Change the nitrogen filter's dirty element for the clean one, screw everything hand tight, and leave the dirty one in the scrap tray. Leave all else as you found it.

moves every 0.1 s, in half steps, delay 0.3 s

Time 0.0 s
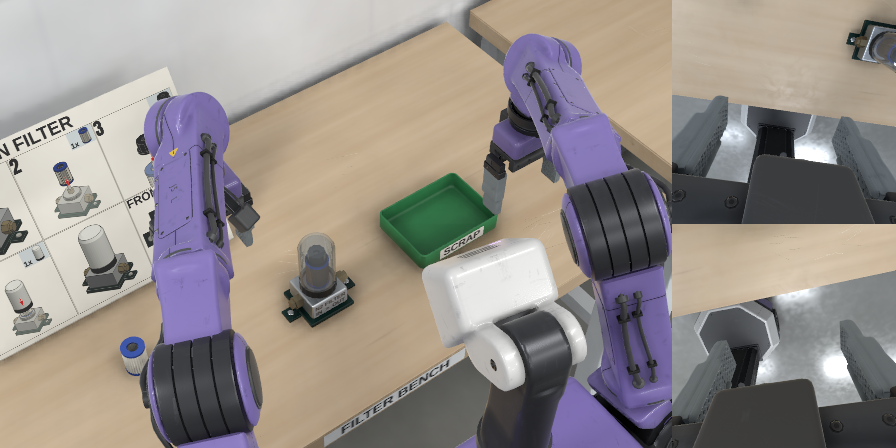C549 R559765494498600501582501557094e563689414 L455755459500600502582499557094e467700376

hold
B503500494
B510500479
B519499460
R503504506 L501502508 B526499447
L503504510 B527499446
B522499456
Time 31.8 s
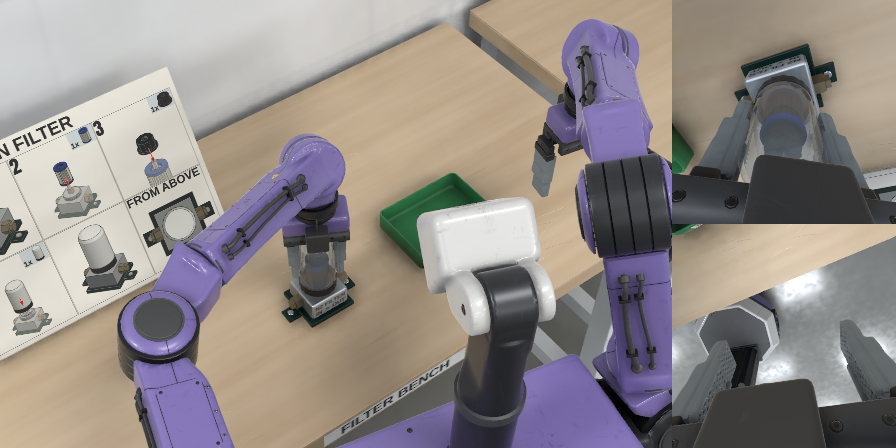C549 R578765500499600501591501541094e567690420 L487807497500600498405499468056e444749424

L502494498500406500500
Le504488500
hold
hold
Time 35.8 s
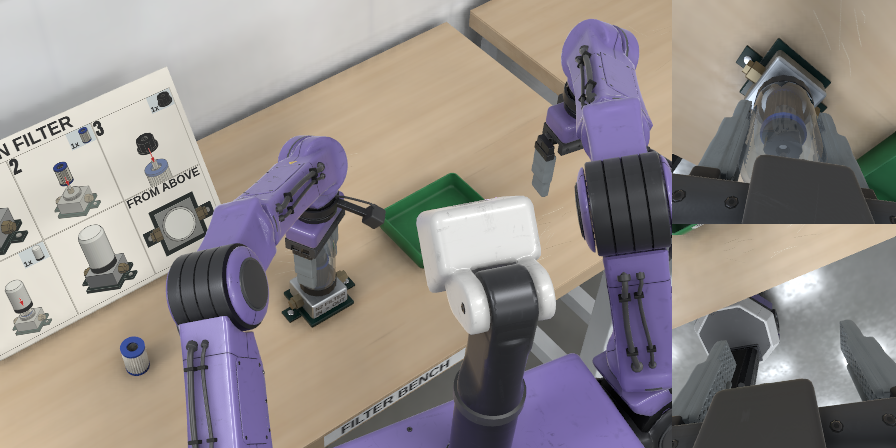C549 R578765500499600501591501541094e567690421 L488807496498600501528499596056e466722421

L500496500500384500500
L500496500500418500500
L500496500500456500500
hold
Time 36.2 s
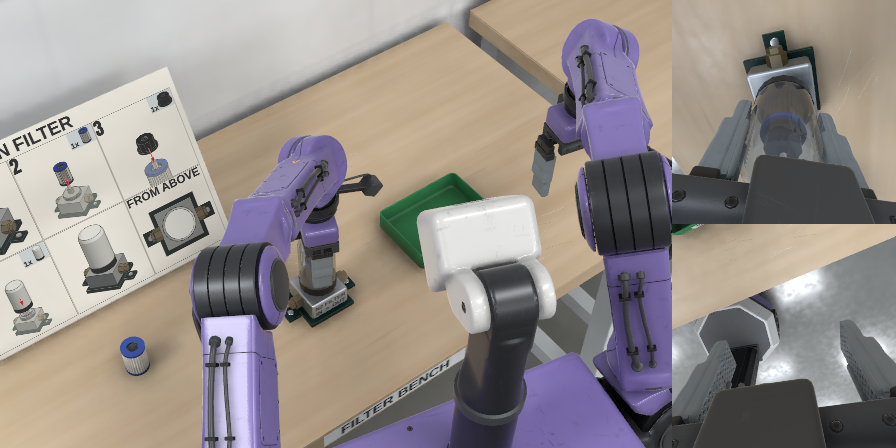C549 R578765500499600501591501541094e567689421 L488807497498600500460499592056e472720420

hold
hold
L500498500500500500515
hold
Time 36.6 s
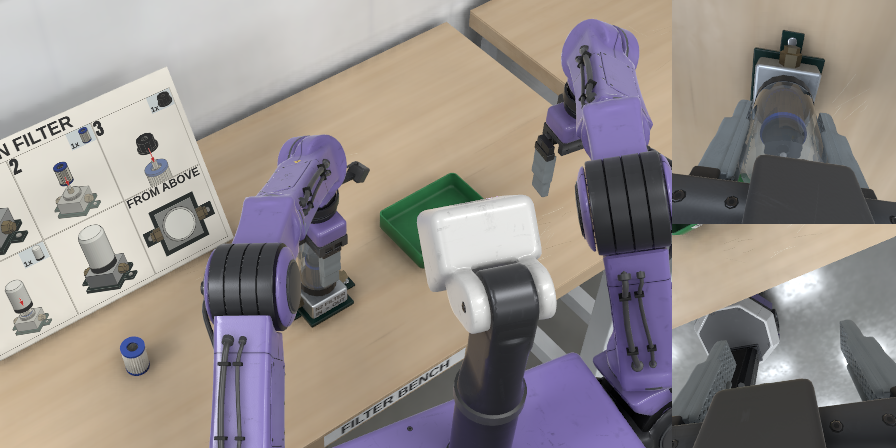C549 R578765500499600501591501541094e567689421 L488807497498600499443499582056e474720420

L500502498
L500504498500508500500
L500502498500546500500
L502500498500590500500e470508503
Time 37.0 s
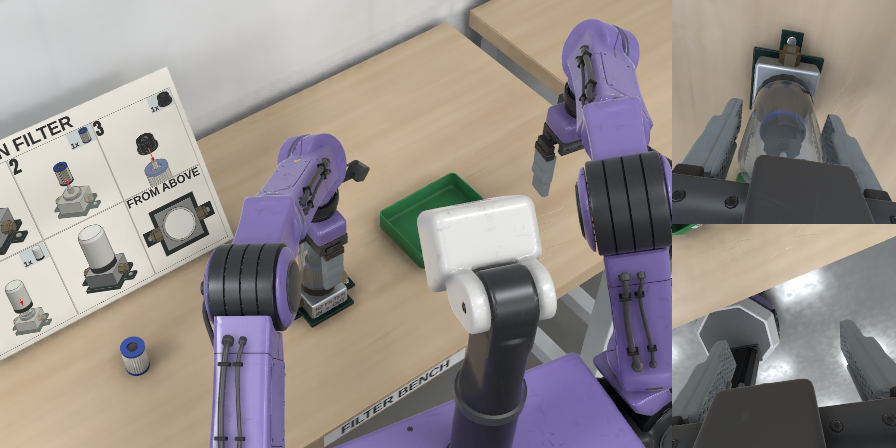C549 R578765500499600501591501541094e567689421 L488806497498600500443499582071e474720420

L500500500500624500500
L500500500500638500500
L498500500500642500500
L500500500500642500500e454518507
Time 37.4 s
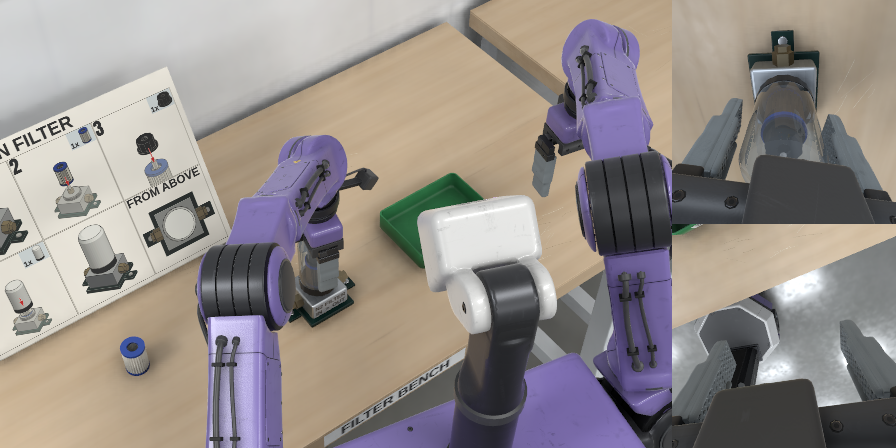C549 R578765500499600501591501541094e567690421 L488807496498600500479499598071e470721420

L500500500500642500500
L500500500500642500500
L500500500500644500500
L500500500500644500500e460528504
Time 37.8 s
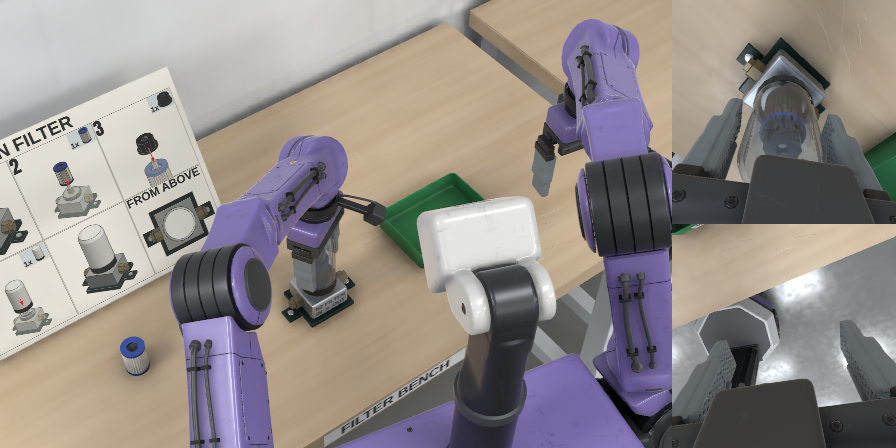C549 R578765500499600501591501541094e567689421 L488807496499600502557499582071e463723421

L500500498500644500500
L498500500500642500500
L498498500500642500500e466534505
L500500500500642500500
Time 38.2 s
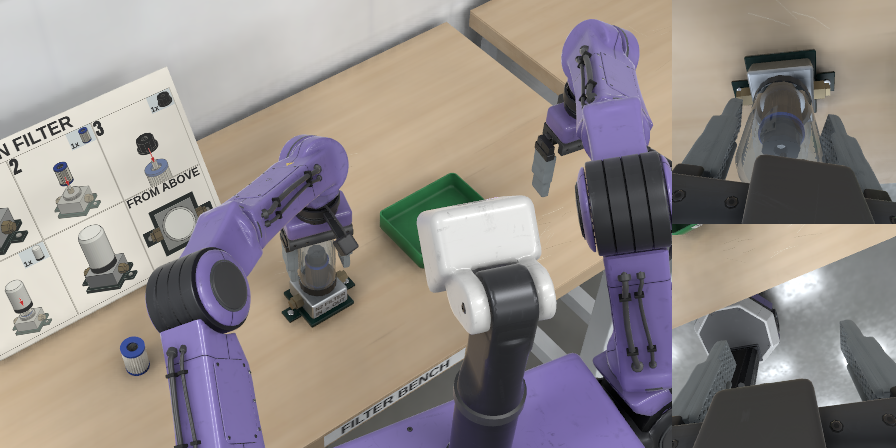C549 R578765500499600501591501541094e567689421 L488807495501600502599499514071e456728422

L500500500500642500500
L500500500500642500500e472536505
L500500500500644500500
L500500500500644500500
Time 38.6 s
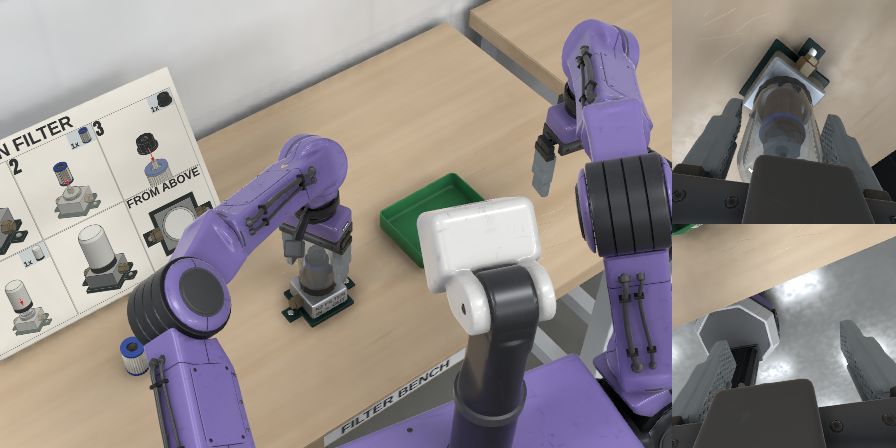C549 R578765500499600501591501541094e567690420 L487807495502600501578499437071e451733423

L498500500500644500500e480538504
L500500500500642500500
L500500500500642500500
L500500500500642500500e486538503
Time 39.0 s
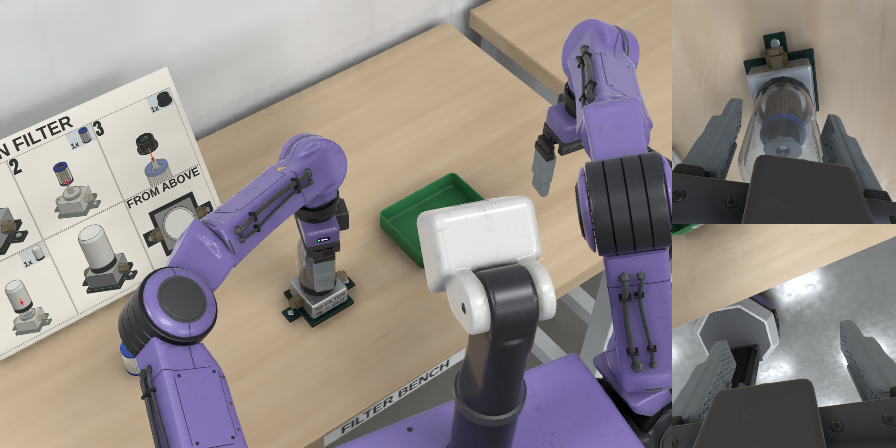C549 R578765500499600501591501541094e567689421 L487806496502600499506499400071e448739423

L500500500502644500500
L500500500500644500500
L500500500500642500500e490538501
L500500500500642500500
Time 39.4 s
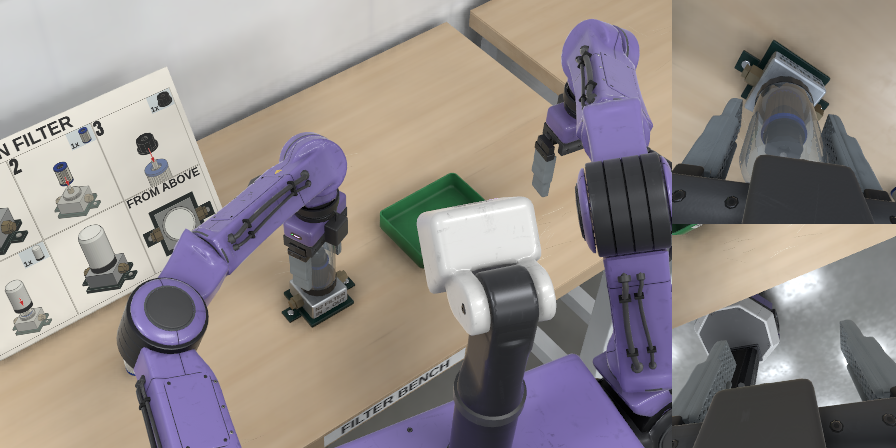C549 R578765500499600501591501541094e567690420 L487806496501600498431499427071e445745424

L500500500500642500500
L500500500500636500500e494536499
L500500500500598500500
hold
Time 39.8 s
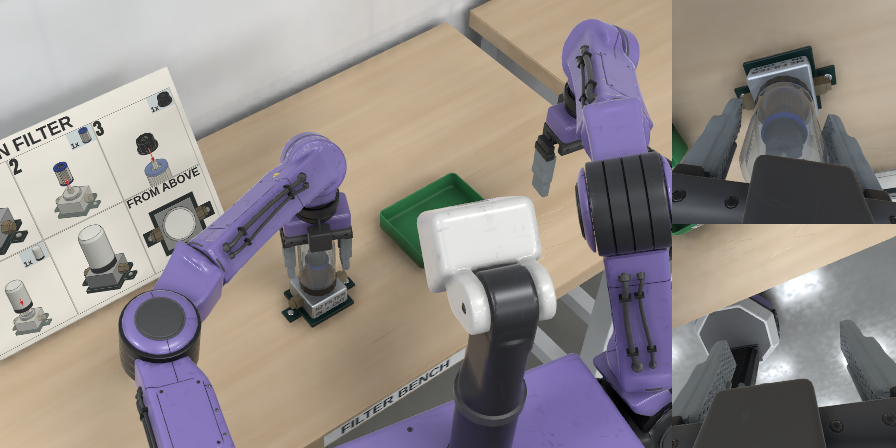C549 R578765500499600501591501541094e567689421 L487806497499600498400499501071e444751424

L500500500500518500500
hold
hold
hold
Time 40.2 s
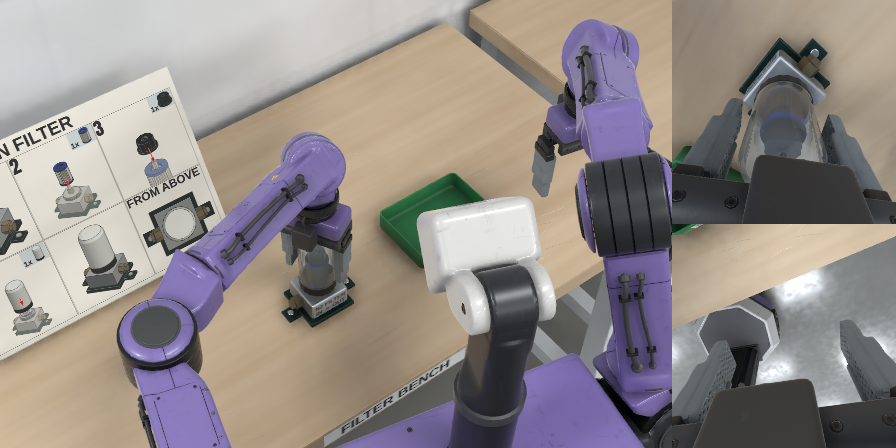C549 R578765500499600501591501541094e567690420 L487806497498600499409499542071e444754425

L500500500500500500460
L500500500500500500460
L502500500500500500460
L500500500500500500490
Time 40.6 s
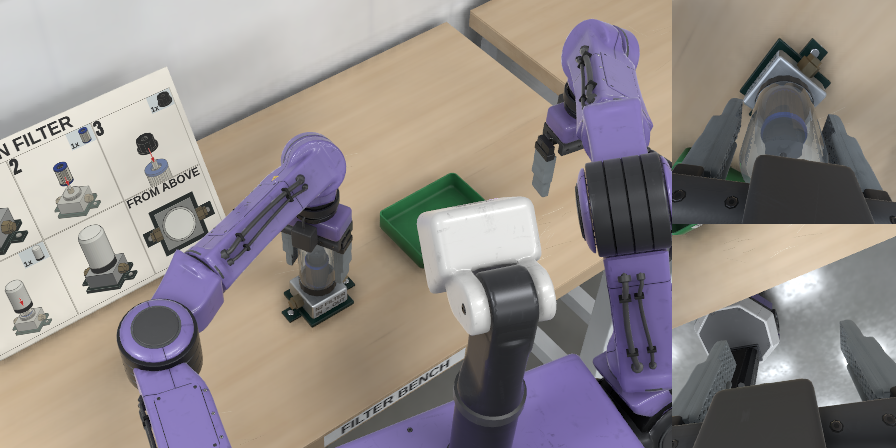C549 R578765500499600501591501541094e567690420 L487807497498600499410499543055e444754425

L500500500500500500490
L500500500500500500490
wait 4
L502500500500454500500
L502498500500410500500e500478496
L502498500500372500500
L502496500500362500500
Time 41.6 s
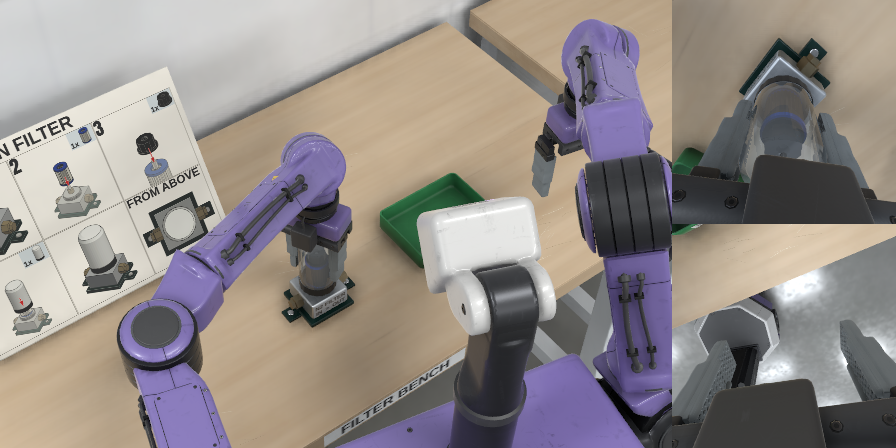C549 R578765500499600501591501541094e567690420 L487807497498600498409499542056e444754425

L502496498500358500500e504464496
L502496498500366500500
L502496500500404500500
L502496500500448500500
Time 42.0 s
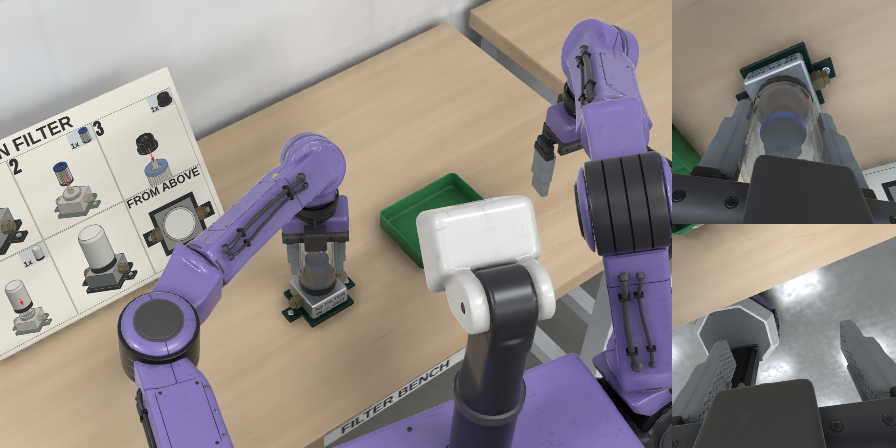C549 R577765500499600501591501541094e567689421 L487806497500600498403499475056e444748424

hold
hold
hold
hold
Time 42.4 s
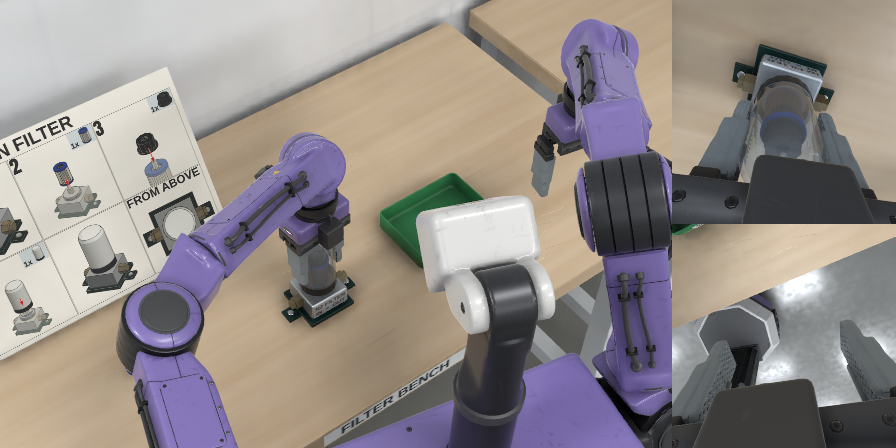C549 R577765500499600501591501541094e567689421 L486806497501600498428499430056e445745424

L502496500500456500500
L502496500500410500500e506478497
L502496500500374500500
L502496500500362500500
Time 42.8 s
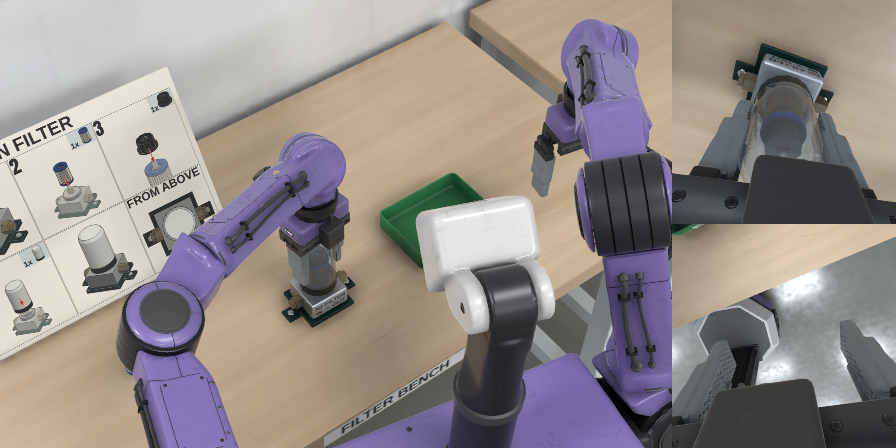C549 R577765500499600501591501541094e567689421 L486806496501600498432499427056e445745424

L502496500500358502500e518464496
L502496500500366500500
L502496500500404500500
L500498500500448500500
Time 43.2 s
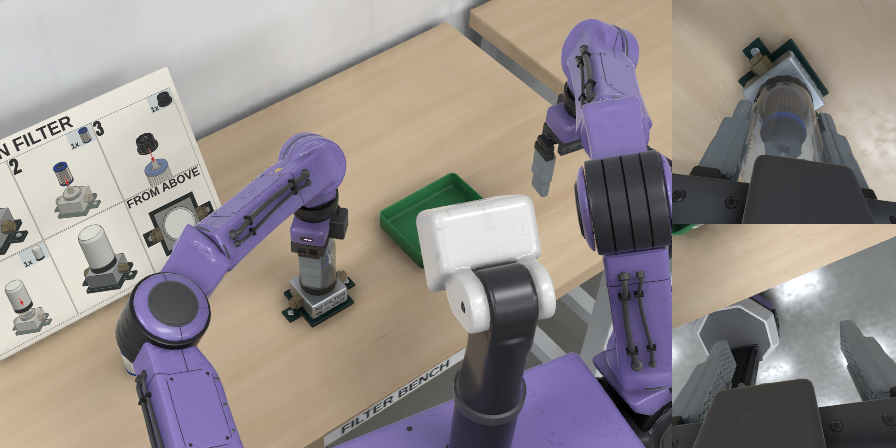C549 R578765500499600501591501541094e567689421 L486806496502600499500499400056e447739423

hold
hold
L500498500
hold
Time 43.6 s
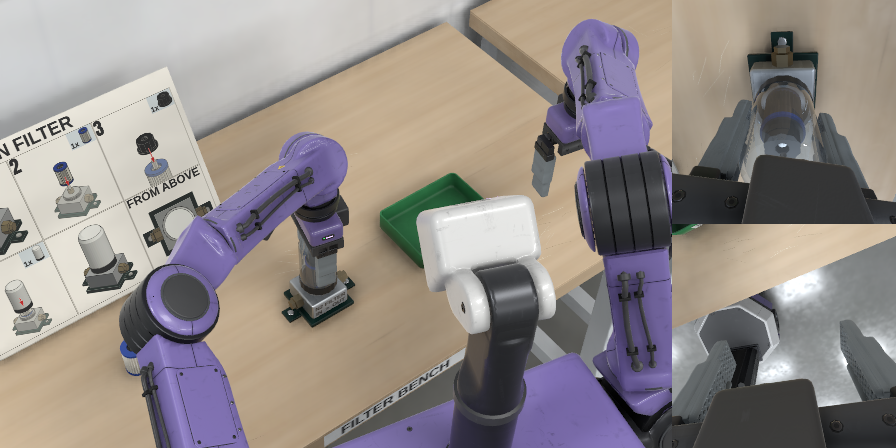C549 R578765500499600501591501541094e567689421 L487806496502600500542499409056e449736423

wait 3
L500498498
hold
hold
L500498500
hold
hold
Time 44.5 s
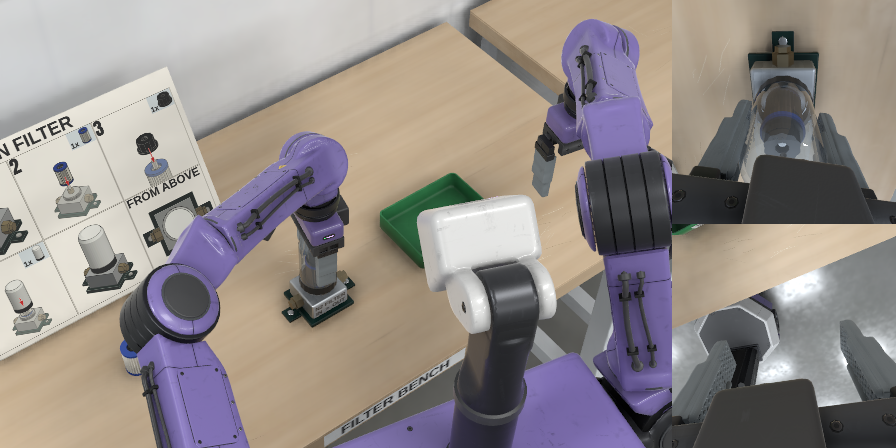C549 R578765500499600501591501541094e567689421 L487806495502600500541499409056e449736423

L500490500
L500482500
L500472500
L500468500
L500456500
L500444498
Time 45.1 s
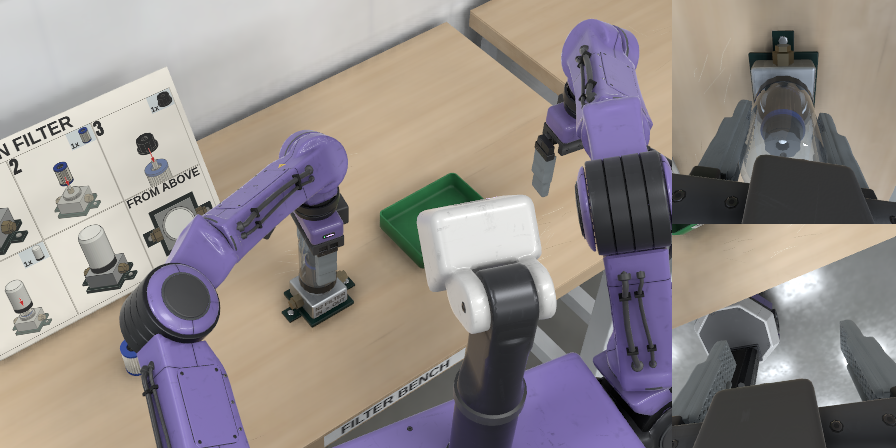C549 R578765500499600501591501541094e567689421 L487804496502600500541499409056e449734423

L500434498e501478490
R496500498500502500500 L500430498
R476504498500514500500 L500430500
R454510499500530500500 L498430498
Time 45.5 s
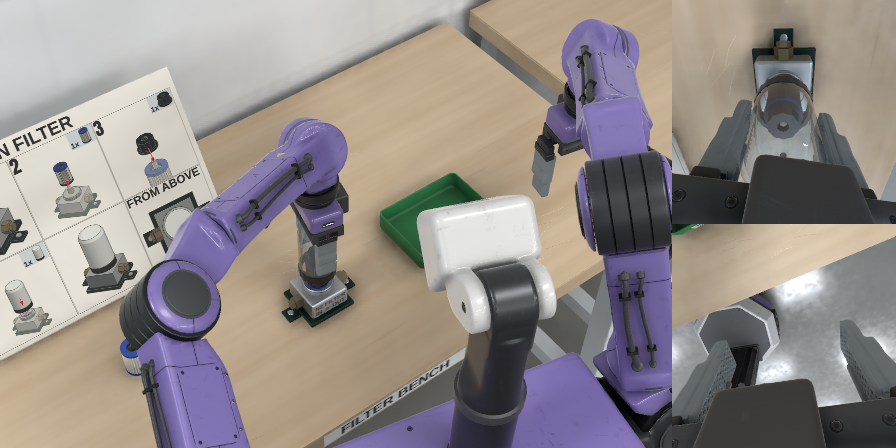C549 R578765500499600501591501541094e567689421 L487797496502600500541499409056e450731422

R436514499500542500500 L488442483
R430514499500546500500e463514496 L472454465
R427512497500546500500e476510496 L454476442
R425512498500546500500e486508497 L440496426
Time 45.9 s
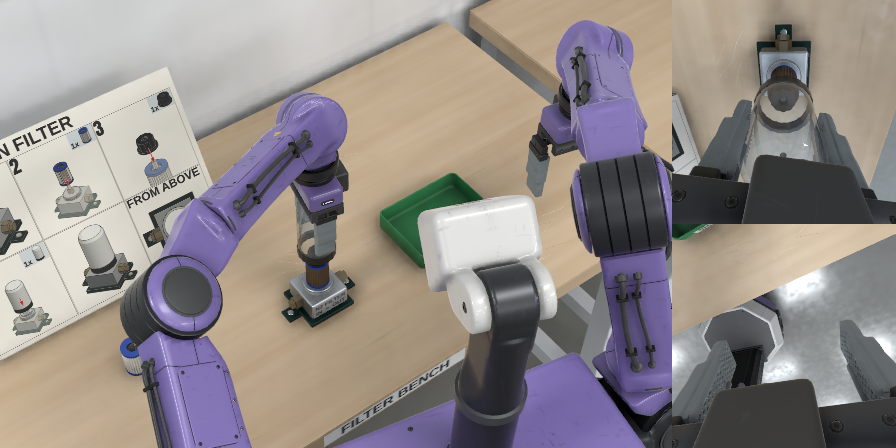C549 R573766500499600501595501532094e563690420 L487785495501600500541499409056e451727420

R427514497500546500500e490504501 L433508414
R428516499500546500500e492504503 L433516410
R428516499500546502500e492504505 L433516410
R428514499500546502500e492504505 L433516410
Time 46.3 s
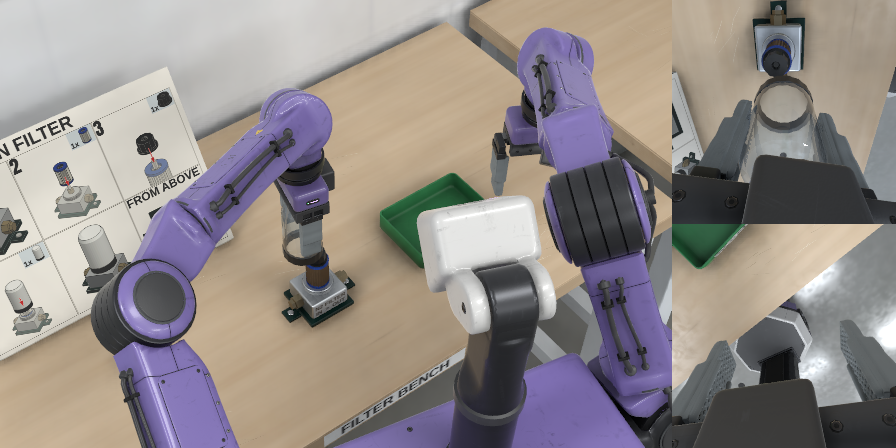C549 R561768500500600501600500506094e559692420 L479781486502600501542500409056e439722411

R427512497500546502500e490504505 L433516410
R429512497500546500500e491506507 L435520414
R427514497500546500500e489506509 L447532431
R428514499500546500500e489508511 L463546452
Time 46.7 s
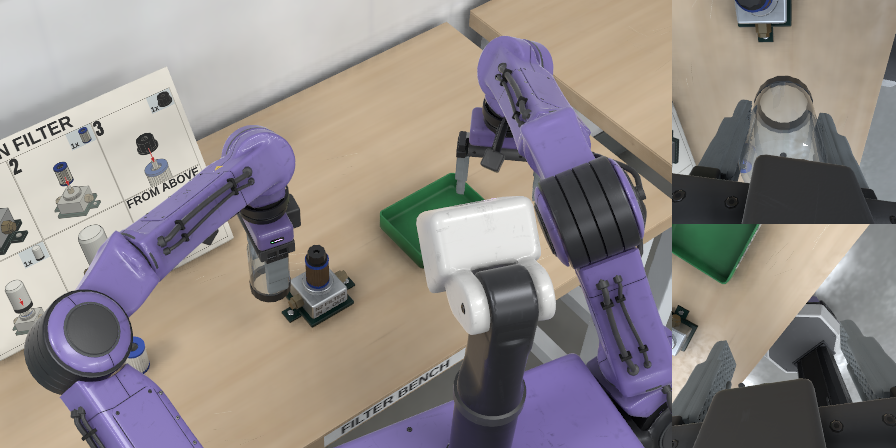C549 R548771500500600501598500479094e557693421 L468784472502600501542500409056e425721398

R428514499500546502500e489508513 L474556466
R428516499500546502500e487510515 L479562476
R428516499500546502500e487510515 L488572483
R427514497502546500500e486512518 L493582491
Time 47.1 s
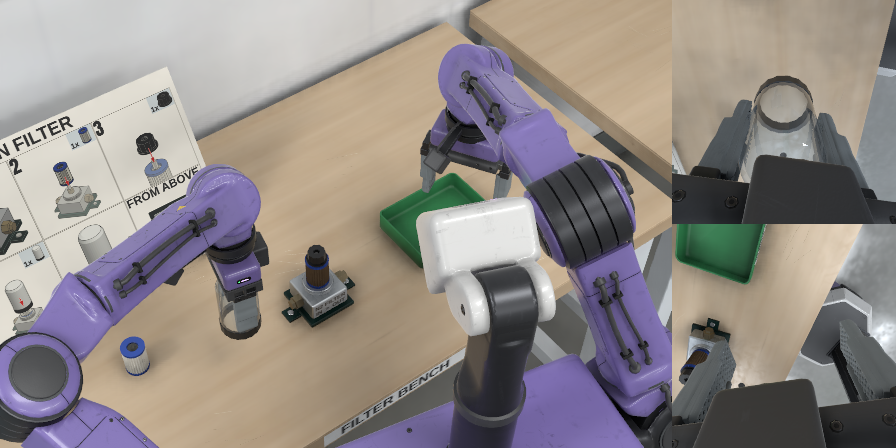C549 R536773499501600501589500454094e555694423 L460789461502600500542499409056e417723390

R432512499502544500500e486512518 L498594496
R452510499500532500500 L500590500
L500566500
hold
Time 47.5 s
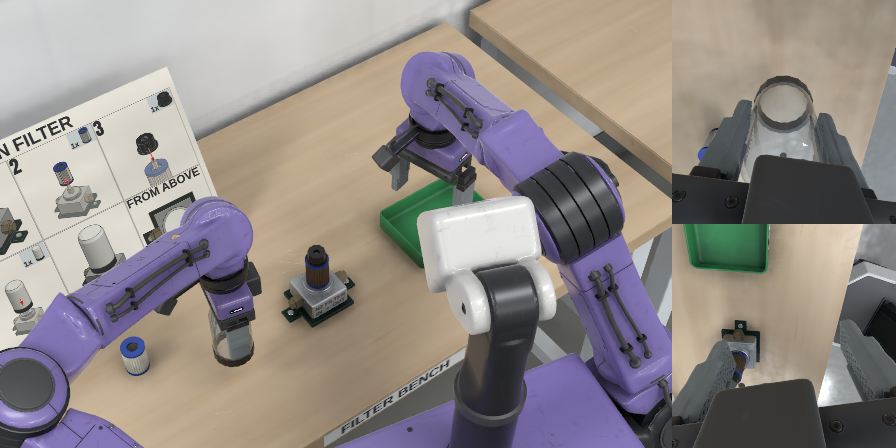C549 R524775499501600502574500432094e553696426 L458801458502600499541499409056e414729390

hold
hold
L500500500
hold
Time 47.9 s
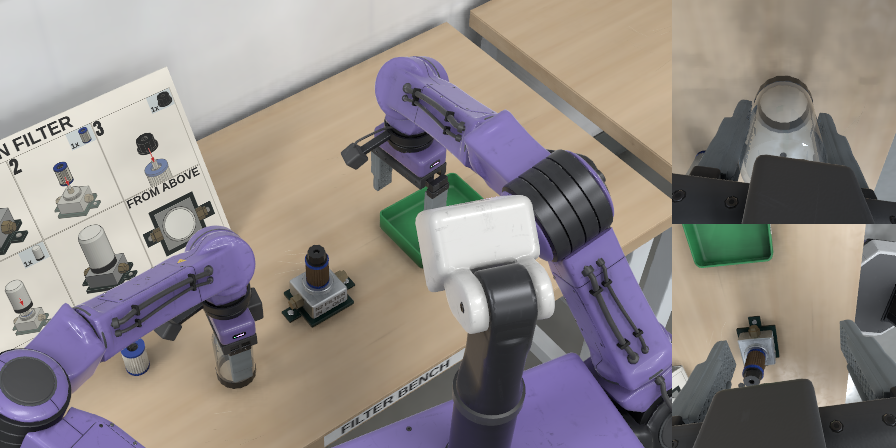C549 R519776500501600501566500425094e552697427 L457812458502600500542499409056e414732392

hold
hold
L502500500
hold
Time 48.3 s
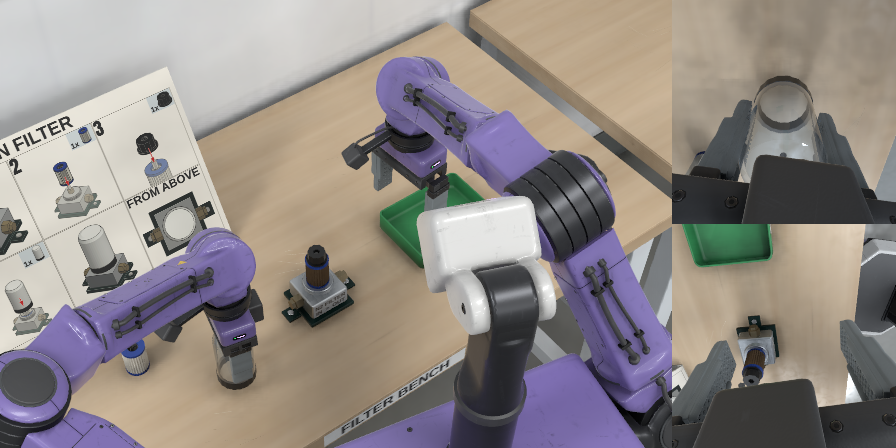C549 R519776500501600501566500425094e552697427 L457812458502600500542499409056e414732392

hold
R474508497500514500493e499504508 L500508500
R449514493500530500486e498508518 L500516500
R427520489500540500500e493514527 L500524500
R423520490500542500500e495514531 L498526500
R443514494500530500500e512508537
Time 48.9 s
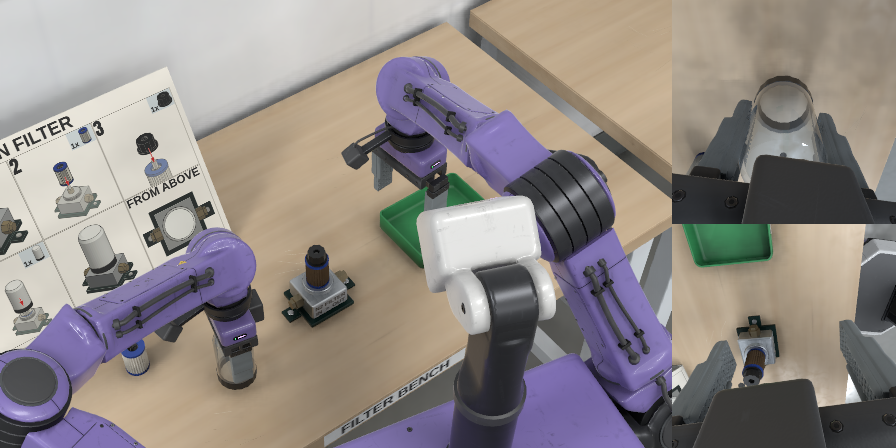C549 R517777499501600501563500423080e552697428 L458813458501600500541499409056e414733392

Re535500543 L500508500
R492502499e553494547
Re561496550
R494502499500504502494e551502547 L502500500
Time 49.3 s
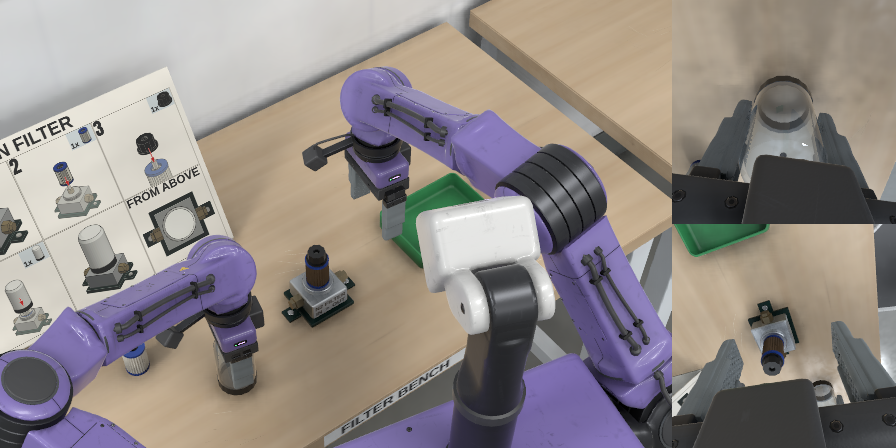C549 R506780498502600501546500411080e553699434 L457816458502600500541499409056e414734393

R470508497500516502500 L500504500
R443514494502530500488 L498506500
R424522488500540500500 L498506500
R418522486500544500493 L498506500
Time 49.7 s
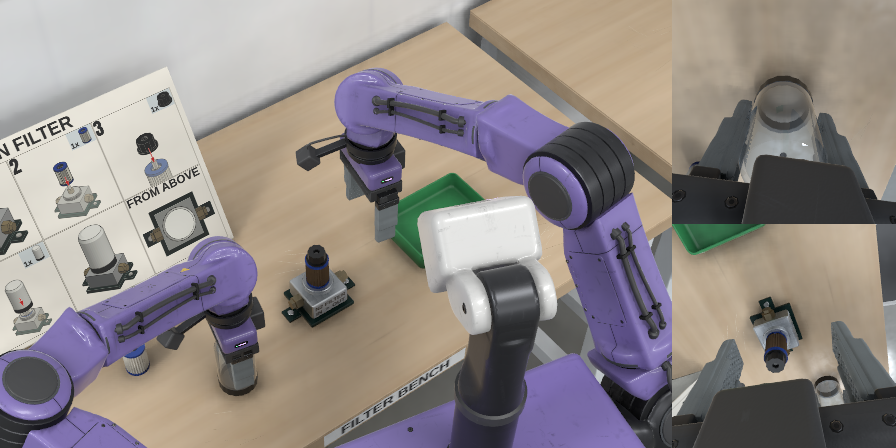C549 R505780498501600501544500410074e561699441 L458817458502600500541499409056e414734393

R418524488500544500500e440538502 L500506500
R429520491500540500500e453536509 L502506500
R451514493500528502500 Le496510498
R476506496500514502500 L500504500
